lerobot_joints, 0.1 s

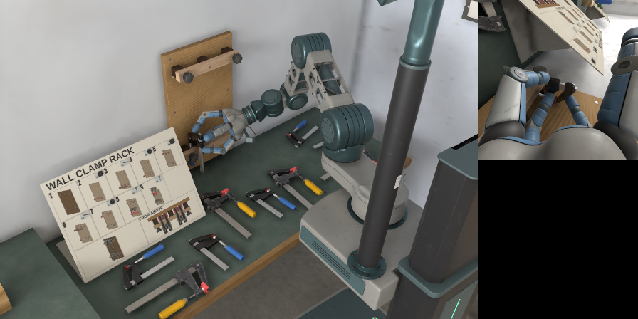R joints 6 9 57 109 -72 5 -41, 628 205 179, 24 92 -32, 62 11 77, 50, tips 0 -35 157, 125 0 137, 0 34 157, -24 0 158. Torso joints 557. Base. Camera -533 855 1119, 65 -45 -61, -57 -82 0
{"j1.pos": 5.7, "j2.pos": 9.4, "j3.pos": 56.7, "j4.pos": 108.5, "j5.pos": -71.9, "j6.pos": 5.2, "j7.pos": -41.1, "grip.pos": 31, "thumb_x.pos": 0.0, "thumb_y.pos": -35.4, "thumb_z.pos": 156.9, "index_x.pos": 125.0, "index_y.pos": 0.0, "index_z.pos": 136.9, "middle_x.pos": 0.0, "middle_y.pos": 33.7, "middle_z.pos": 157.0, "ring_x.pos": -24.4, "ring_y.pos": 0.0, "ring_z.pos": 157.9, "t1.pos": 556.8, "forward.pos": 0.0, "left.pos": 0.0, "turn_left.pos": 0.0}

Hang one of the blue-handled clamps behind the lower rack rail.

{"j1.pos": 5.7, "j2.pos": 9.3, "j3.pos": 57.7, "j4.pos": 108.1, "j5.pos": -71.8, "j6.pos": 5.0, "j7.pos": -41.6, "grip.pos": 22, "thumb_x.pos": 0.0, "thumb_y.pos": -15.6, "thumb_z.pos": 149.5, "index_x.pos": 125.6, "index_y.pos": 0.0, "index_z.pos": 137.0, "middle_x.pos": 0.0, "middle_y.pos": 1.5, "middle_z.pos": 141.0, "ring_x.pos": -24.0, "ring_y.pos": 0.0, "ring_z.pos": 157.8, "t1.pos": 556.9, "forward.pos": 0.3, "left.pos": 0.0, "turn_left.pos": 0.0}
